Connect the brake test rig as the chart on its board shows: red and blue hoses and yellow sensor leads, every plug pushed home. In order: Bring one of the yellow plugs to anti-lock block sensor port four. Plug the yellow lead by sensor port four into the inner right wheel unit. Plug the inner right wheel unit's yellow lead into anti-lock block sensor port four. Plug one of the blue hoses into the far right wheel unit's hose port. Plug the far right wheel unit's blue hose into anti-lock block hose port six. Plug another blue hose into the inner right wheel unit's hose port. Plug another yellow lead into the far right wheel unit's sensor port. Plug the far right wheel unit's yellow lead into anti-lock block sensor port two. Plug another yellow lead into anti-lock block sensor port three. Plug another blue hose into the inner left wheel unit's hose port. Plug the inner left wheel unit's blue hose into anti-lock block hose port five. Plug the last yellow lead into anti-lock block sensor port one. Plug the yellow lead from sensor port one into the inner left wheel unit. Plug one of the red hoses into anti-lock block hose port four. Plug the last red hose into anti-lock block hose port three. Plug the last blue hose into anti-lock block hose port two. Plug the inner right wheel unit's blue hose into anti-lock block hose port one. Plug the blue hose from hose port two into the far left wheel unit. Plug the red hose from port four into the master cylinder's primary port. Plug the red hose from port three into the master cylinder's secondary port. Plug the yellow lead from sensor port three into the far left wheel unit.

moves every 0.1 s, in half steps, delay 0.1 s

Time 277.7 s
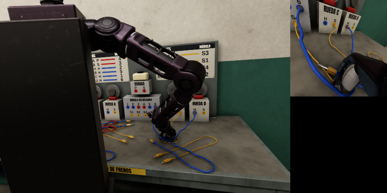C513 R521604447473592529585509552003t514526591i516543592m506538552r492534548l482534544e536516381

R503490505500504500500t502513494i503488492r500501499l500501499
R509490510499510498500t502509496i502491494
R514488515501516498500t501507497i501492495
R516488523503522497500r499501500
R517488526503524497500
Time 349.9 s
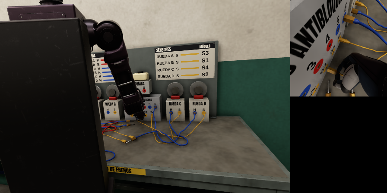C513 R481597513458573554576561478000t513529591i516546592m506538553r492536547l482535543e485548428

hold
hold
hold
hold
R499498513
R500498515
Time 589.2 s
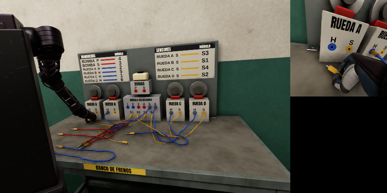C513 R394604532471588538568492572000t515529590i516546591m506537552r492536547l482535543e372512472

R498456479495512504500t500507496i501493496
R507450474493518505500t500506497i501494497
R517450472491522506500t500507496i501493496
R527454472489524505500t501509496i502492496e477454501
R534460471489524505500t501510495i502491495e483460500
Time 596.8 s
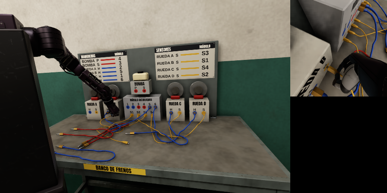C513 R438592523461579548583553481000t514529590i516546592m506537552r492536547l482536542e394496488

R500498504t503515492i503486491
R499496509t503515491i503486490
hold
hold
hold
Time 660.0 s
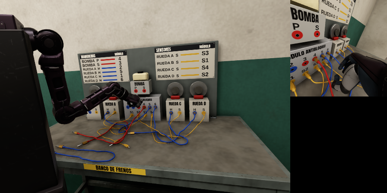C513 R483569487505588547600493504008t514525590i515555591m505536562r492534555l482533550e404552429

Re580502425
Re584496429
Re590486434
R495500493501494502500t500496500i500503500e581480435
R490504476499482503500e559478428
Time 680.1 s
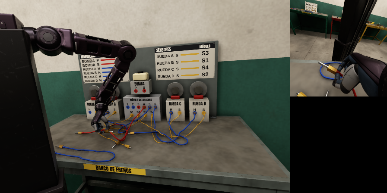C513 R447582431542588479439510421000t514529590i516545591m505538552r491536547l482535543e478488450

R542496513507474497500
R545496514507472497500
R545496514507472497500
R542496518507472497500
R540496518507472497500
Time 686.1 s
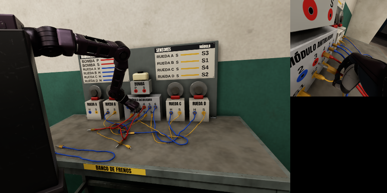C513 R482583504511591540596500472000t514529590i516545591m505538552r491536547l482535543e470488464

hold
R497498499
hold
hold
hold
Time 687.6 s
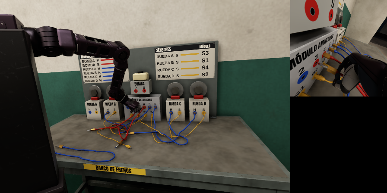C513 R482583505513591539596499471000t514529590i516545591m505538552r491536547l482535543e469488464

hold
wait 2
R498500501
R499500503
hold
R498498501
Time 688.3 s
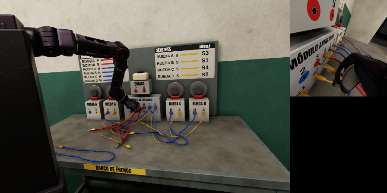C513 R482583505513591539596499471000t514529590i516545591m505538552r491536547l482535543e469488465

R498498501
Re494496507
R499500503
hold
R498498501
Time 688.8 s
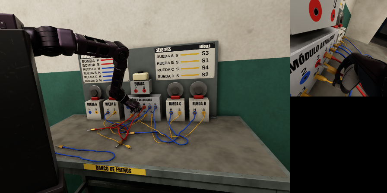C513 R482583506513591539596499471000t514529590i516545591m505538552r491536547l482535543e468487466

R498498501
R499498503
hold
R499498503
R499498503
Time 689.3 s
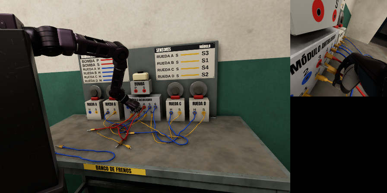C513 R482583507513591539596499471000t514529590i516545591m505538552r491536547l482535543e467488466

R499500503e493496509
hold
R496498502
hold
hold
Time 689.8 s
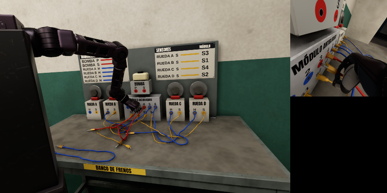C513 R482584508513591539596499471000t514529590i516545591m505538552r491536547l482535543e467487467

R499498498502500499500
R500498500506498500500
R498496501510498498500
R498496501512498497500e507506491
R499496503512498497500e507508491
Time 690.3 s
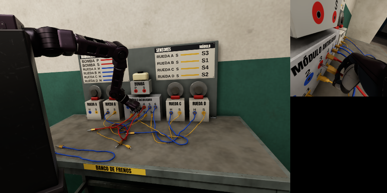C513 R482583508513589544596500472000t514529590i516545591m505538552r491536547l482535543e467487467

R499496503510498498500e507506491
R499494503512498497500e506504493
R499494503512500497500e504504494
R500496504510500498500e502504495
Re501504497
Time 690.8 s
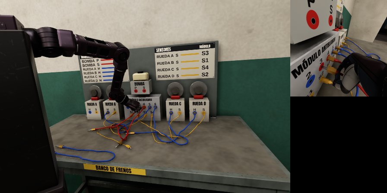C513 R483582509514584552596500473000t514529590i516545591m505538552r491536547l482535543e469489465

R498498505
hold
R498500501
R497500499
hold
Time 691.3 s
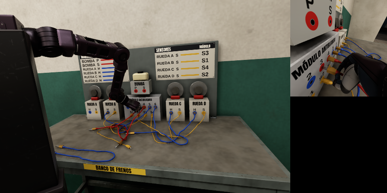C513 R483582509514583553596501473000t514529590i516545591m505538552r491536547l482535543e469489464

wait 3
R498496505
R499496509t502516492i503486491
R499496509
hold
hold
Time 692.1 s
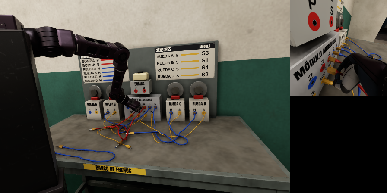C513 R483582510514584553596501473000t514529590i516545592m505538552r491536547l482535543e469489465

hold
hold
R499498507
R501498513
hold
hold
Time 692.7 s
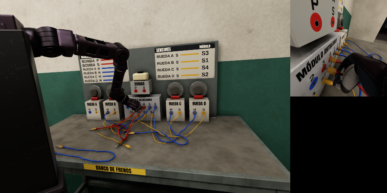C513 R483582511514584553596501473000t514529591i516545592m505538552r491536547l482535543e468489465

R499500509
hold
hold
R499500513
R500500517
R500498517
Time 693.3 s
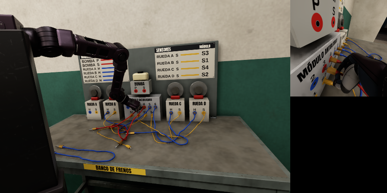C513 R483582511514584553596501473000t514529591i516546592m505538552r491536547l482535543e468489465

hold
hold
hold
hold
R498500512
R498498516
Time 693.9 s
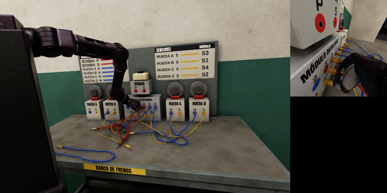C513 R484582512514584553596501473000t514529591i516545592m505538552r491536547l482535543e468490466

R498498516
hold
hold
hold
hold
R496500510
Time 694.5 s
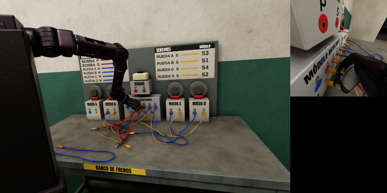C513 R484582513514584553596501473000t514529591i516546592m505538552r491536547l482535543e467490466

R496500512
hold
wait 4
R497498514
R498498516
hold
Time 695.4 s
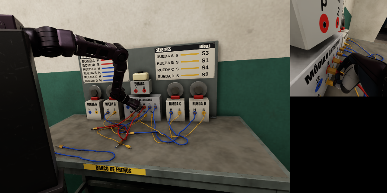C513 R484582514514584553596501473000t514529591i516546592m505538552r491536547l482535543e467490466

hold
hold
hold
hold
hold
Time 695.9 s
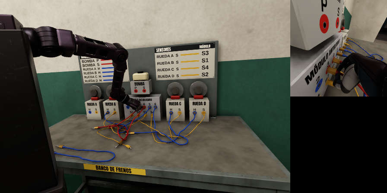C513 R484582514514584553596501473000t514529590i516546592m505538552r491536547l482535543e467490466

R496500512
R497500508
R495500504
R494500500
R494500496
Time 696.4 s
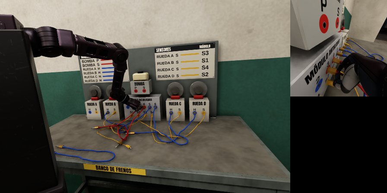C513 R484582514514583553596501473000t514529591i516546592m505538552r491536547l482535543e467490466

R494500496
R493498494
hold
R495498493
Rt502516491i503484490
hold
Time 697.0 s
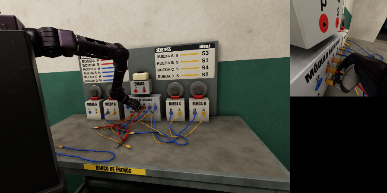C513 R483582513514583553596501473000t514530591i516546592m505538552r491536547l482535543e468490466

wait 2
R497500497t502514491i503486490m500500501r500500501l500500501
Rt501507495i501494495m500499504r500499503l501499502
R497500497t500499499i499504499m500499508r500498507l501499504
Rt500495500i499508500r500499504l501498506
R497498497t500495500i499508500
Ri499506500m500501503r500500502
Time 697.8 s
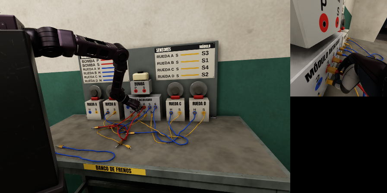C513 R483582513514583553596501473002t515528590i515550592m505536559r492534552l483533546e467490466

Ri500502500m500500502
Rl500500501
Rt500501500i500499500m500500501r500500502
R498494494t500499500i500501500
R494484485i500501500
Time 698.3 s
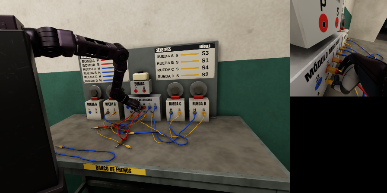C513 R483582513514583553596501473008t515525590i515555592m505537562r492534555l482533550e468490466

R490472470501498502500
R486462454502496504500
R486456443502492506500
R488454438502490510500
R489456435503488512500
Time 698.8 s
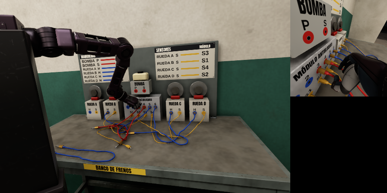C513 R480574504510583554597504477010t515524590i515556592m505537562r492534555l482533550e475485457

R489458435505488511500
R489460435505488511500
R491462435503488512500
R494470442502488510500
R494478453503490507500e500446485
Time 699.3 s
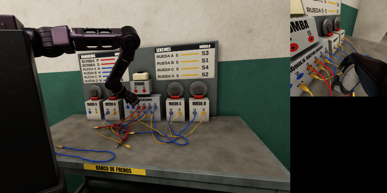C513 R478564487496582557598514487010t515523590i515556592m505537562r492534555l482533550e485476436

R494488470502494506500e492448518
R493496488e493470520
hold
hold
hold
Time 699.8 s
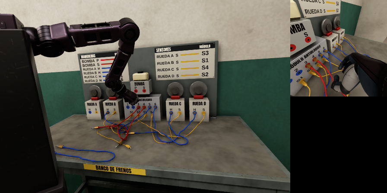C513 R477561482491581558598518491010t515523590i515556592m505537562r492534555l482533550e485468435

hold
hold
R493500503503502501500
R488502507506504504500
R483504511509506507500e497504514
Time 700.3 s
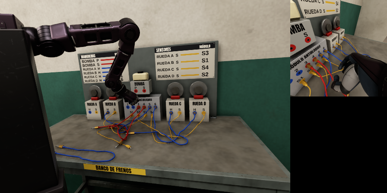C513 R477561483491580559598519490010t515523590i515556592m505537562r492534555l482533550e485468435

R478504515511508511500e495504519
R471506518514508514500e494508522
R464508519518510518500e493512525
R458510519520514522500e492516527
R454512519521516526500e490520530
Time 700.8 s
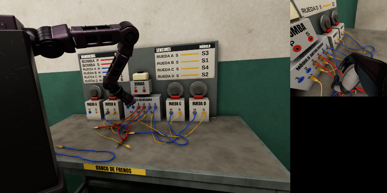C513 R470563487486571569594532486010t515523590i515556592m505537562r492534555l482533550e484470440

R447516519523518530500e489524531
R441520515523520536500e487528531
R435524511524524542500
R429528505521528547500
R425532500519532553500
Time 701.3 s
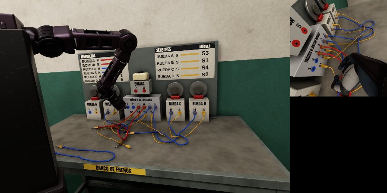C513 R456567492482551584576562480010t515523590i515556592m505537562r492534555l482533550e481477448

R422534493518536560500
R420536483516540565500e482552518
R419538475512544566500e487558510
R417540465507550571500e486566502
R414540459503554576500e484564498
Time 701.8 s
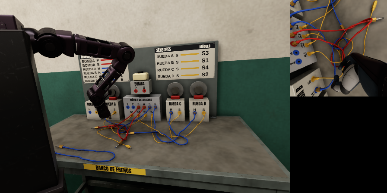C513 R436576489492531595524593472010t515523590i515556592m505537562r492534555l482533550e476490454

R416540452499558578500e484566492
R418540447494560580500e483566485
R420536440489564580500e486566476
R420534435485568581500e485564467
R423528432481572581500e485564458
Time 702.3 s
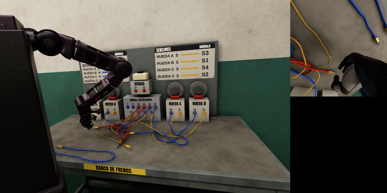C513 R417585476520538590446581477010t515523590i515556592m505537562r492534555l482533550e472507451

R425524433479574582500e487558451
R430518433477576581500e489554446
R432514435474578580500e489550440
R439508440472576576500e491544435
R446502446474576573500
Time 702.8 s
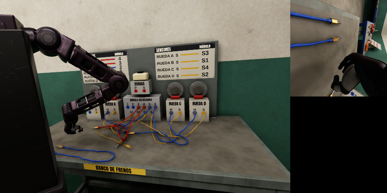C513 R400591459532574559405524521010t515523590i515556592m505537562r492534555l482533550e468523438

R453498452474574569500
R457494457473574567500
R466492464476572564500
R473490470478570558500
R479490476479566556500
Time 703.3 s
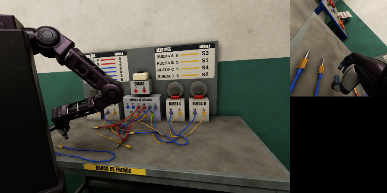C513 R390591447507596525436485575010t515523590i515556592m505537562r492534555l482533550e466531420

R485488480482562551500e492504437
R493488483486558546500e492502443
R497490488489556541500e492500443
R501490491489552537500
R503490492491546532500
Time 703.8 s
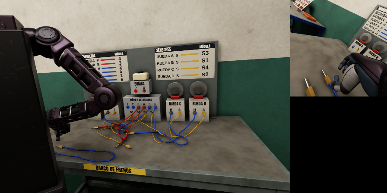C513 R387589442476596516490482598010t515523590i515556592m505537562r492534555l482533550e464532403

R506492493494540528500
R507494497495534524500
R507494497497528520500
R504496498498522516500
R504498498497516510500
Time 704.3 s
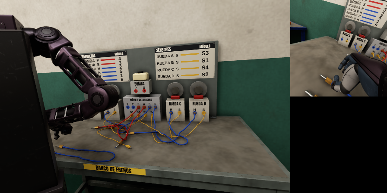C513 R389587440461590521524488596010t515523590i515556592m505537562r492534555l482533550e462530393

R500498500498510505500
hold
R498500501
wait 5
R497500503
hold
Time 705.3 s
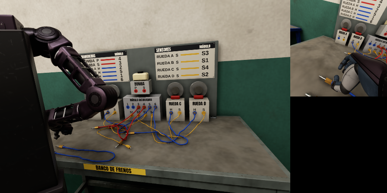C513 R390586440459588522530490595010t515523590i515556592m505537562r492534555l482533550e461530390

hold
hold
R496502502t500498500i500502500
R496506502
R497510503498500501500
R497512503496500502500
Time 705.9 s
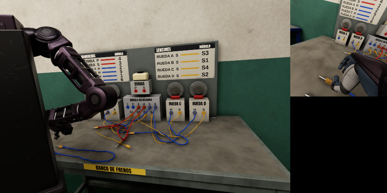C513 R390587440459589522530490595012t515522590i515557592m505537562r492534555l482533550e461530390

R496512506
R496512506498500501500
R497512503496500502500
R497512503
R497512503496500502500
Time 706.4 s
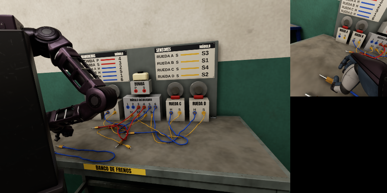C513 R389590441458588520530493595013t515522590i515558592m505537562r492534555l482533550e460531391

R497512503
R497512503496500500500
R497512503
R497512503496500502500
R498512501
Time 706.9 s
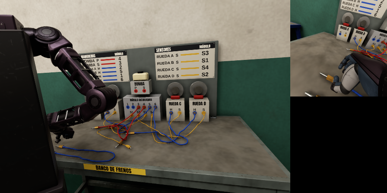C513 R389593442457589517530496595013t515522590i515558592m505537562r492534555l482533550e460532393

R498514501
R498512501497498499500e501502513
R496512502496498500500
R499512503
R499512503496500502500
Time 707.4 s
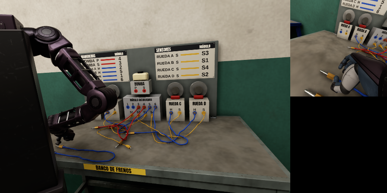C513 R389596442456589515530498596013t515522590i515558592m505537562r492534555l482533550e460533395

R498510501
R496512502
R496514502
R498514501
R498512501
